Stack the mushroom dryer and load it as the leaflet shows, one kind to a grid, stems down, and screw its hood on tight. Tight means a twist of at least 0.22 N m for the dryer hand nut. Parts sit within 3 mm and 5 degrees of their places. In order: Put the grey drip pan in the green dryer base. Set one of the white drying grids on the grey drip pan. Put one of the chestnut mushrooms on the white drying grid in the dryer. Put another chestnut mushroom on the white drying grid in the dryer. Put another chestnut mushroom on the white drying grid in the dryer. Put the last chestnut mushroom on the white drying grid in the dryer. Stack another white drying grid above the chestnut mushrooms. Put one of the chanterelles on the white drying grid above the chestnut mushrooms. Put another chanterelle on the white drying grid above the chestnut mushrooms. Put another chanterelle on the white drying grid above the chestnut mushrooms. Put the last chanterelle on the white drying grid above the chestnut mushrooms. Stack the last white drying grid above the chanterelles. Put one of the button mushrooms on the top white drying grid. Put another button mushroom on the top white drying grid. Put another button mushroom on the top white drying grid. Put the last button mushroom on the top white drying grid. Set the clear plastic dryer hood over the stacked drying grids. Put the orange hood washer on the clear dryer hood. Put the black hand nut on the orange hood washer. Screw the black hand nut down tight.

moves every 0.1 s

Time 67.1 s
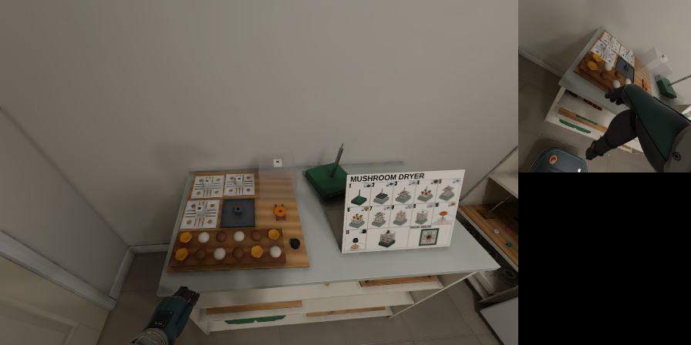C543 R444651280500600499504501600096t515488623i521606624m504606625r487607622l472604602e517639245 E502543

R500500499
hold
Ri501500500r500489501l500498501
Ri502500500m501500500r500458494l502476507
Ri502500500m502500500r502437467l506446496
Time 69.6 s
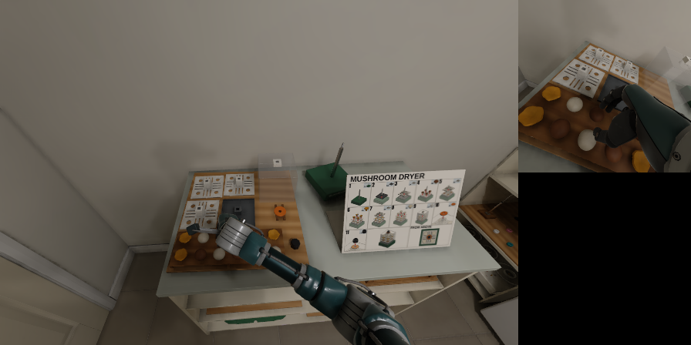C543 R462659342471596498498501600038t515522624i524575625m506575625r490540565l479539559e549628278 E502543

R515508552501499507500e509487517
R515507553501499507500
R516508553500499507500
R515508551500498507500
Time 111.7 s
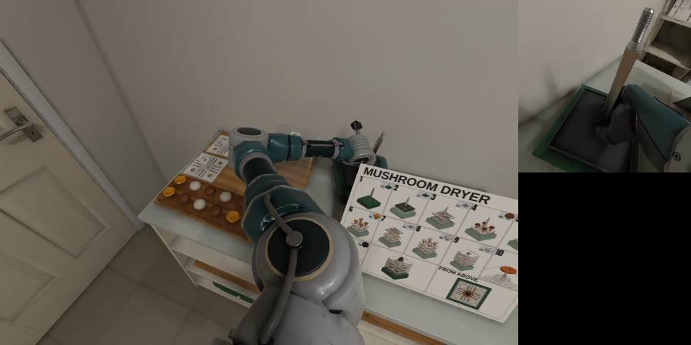C545 R595633389505591542600497494024t515527624i523566625m506566625r490543556l478542551e488578351 E432545

Rt500499500i500501500
Rt500499500i500502500m500502500
R500499498t501498500i500503500m500502500
Rt501494500i500506500m500506500r500499501l500499501
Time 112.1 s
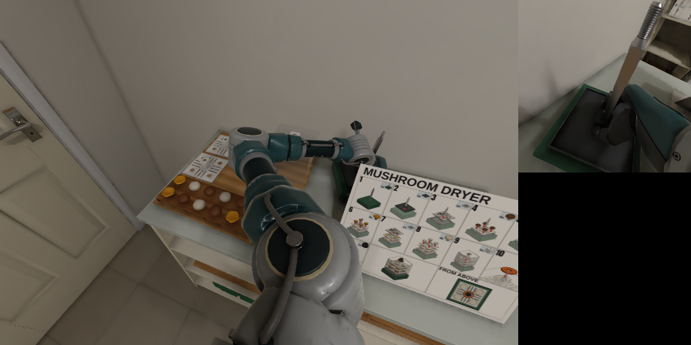C545 R595634389505591542600498494030t515524625i524569625m506568625r490543556l478541551e488578351 E432545

Rt500490500i500509500m500509500r500500503l500499504
Rt500493500r500498506l500499503
Rr500499503l501499506
Ri500501500r500497504
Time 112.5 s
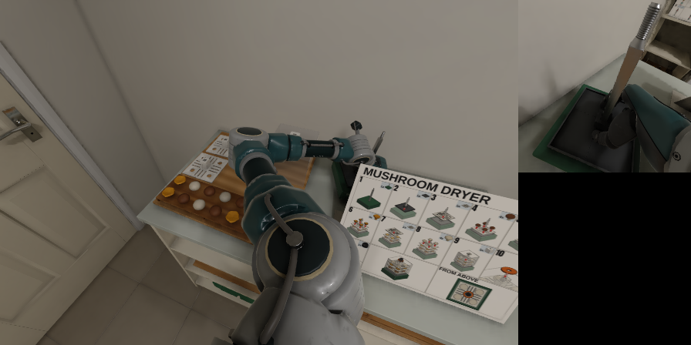C545 R595634389505591542600498494046t515516625i524577625m506577625r490541561l479540557e488578351 E432545

Rr500498503
R500498498r500499503
R500492497r500500502l500499501
R500482496
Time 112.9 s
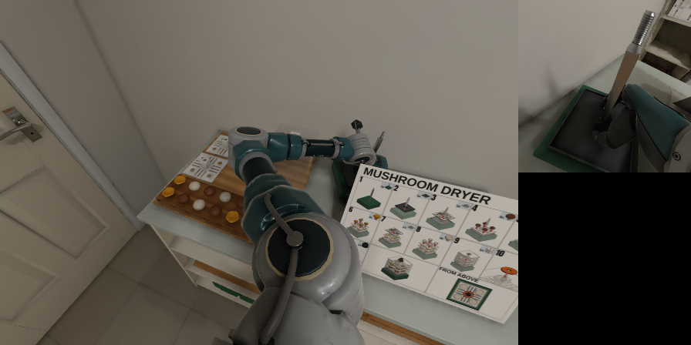C545 R595632389505591542600498494046t515516625i524577625m506577625r490539565l479539559e488578351 E432545

R500469494r500501501l500500501
R499459491r500501501
R498455487500499500500
R496457483500498500500
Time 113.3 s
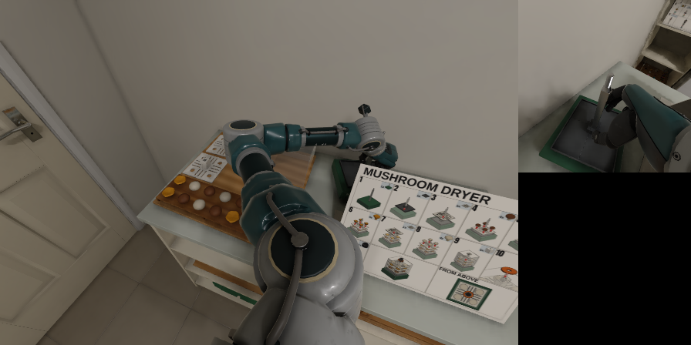C545 R594616385505591542600497494046t515516625i524577625m506577625r490540566l479539560e486574351 E432545

R489465475499495500500e494499498
R480474469499491501500
R467481477499489501500
R457486491499488501500
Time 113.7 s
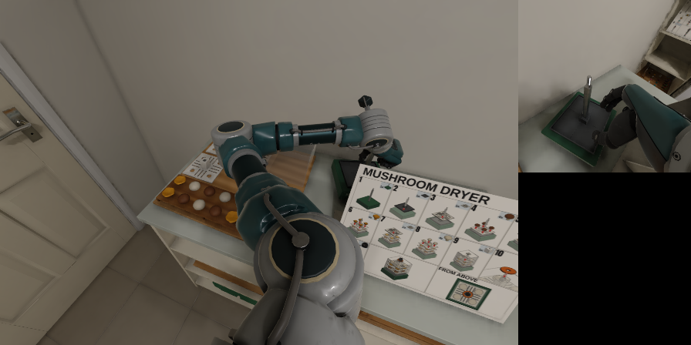C545 R584606376500591541600498506046t515516625i524577625m506577625r490540566l479539560e480574350 E432545

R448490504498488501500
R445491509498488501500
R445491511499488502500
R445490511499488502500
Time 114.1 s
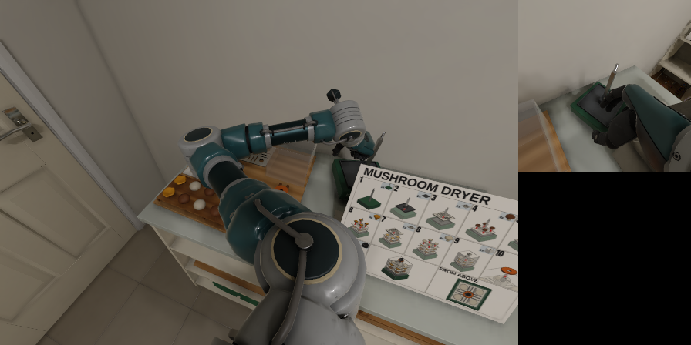C545 R562602380492592538597499523046t515516625i524577625m506577625r490540566l479539560e465573342 E432545

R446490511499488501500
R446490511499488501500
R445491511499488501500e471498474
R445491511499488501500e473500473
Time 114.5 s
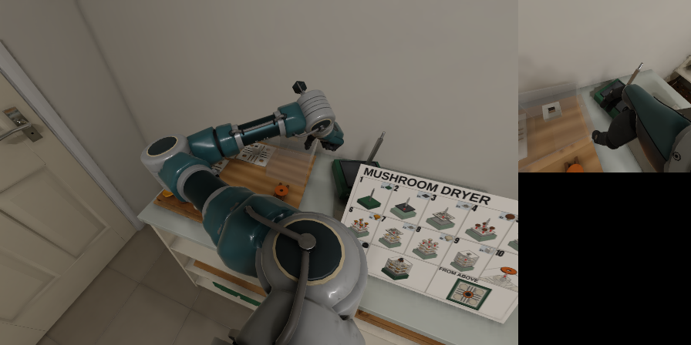C545 R539599385485593534592501539046t515516625i524577625m506577625r490540566l479539560e450572331 E432545

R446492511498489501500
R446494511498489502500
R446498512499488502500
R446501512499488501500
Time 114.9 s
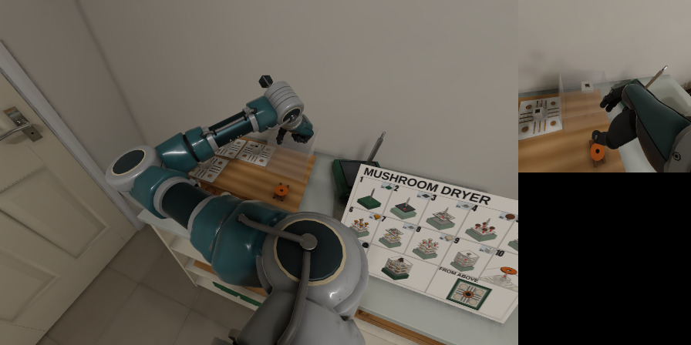C545 R516597390478593529585503553046t515516625i524577625m506577625r490540566l479539560e440571320 E432545

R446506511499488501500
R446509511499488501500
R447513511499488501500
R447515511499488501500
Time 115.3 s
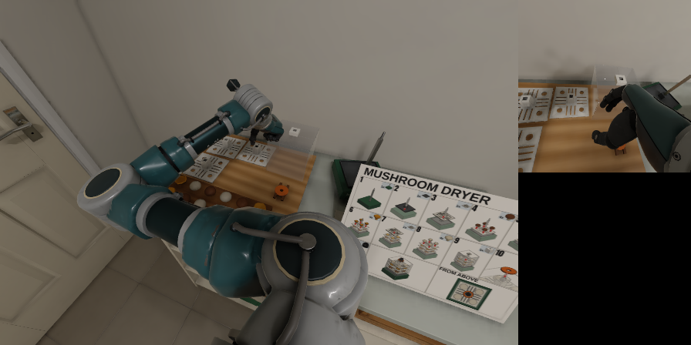C545 R494602395473594523575505566046t515516625i524577625m506577625r490540566l479539560e434572309 E432545

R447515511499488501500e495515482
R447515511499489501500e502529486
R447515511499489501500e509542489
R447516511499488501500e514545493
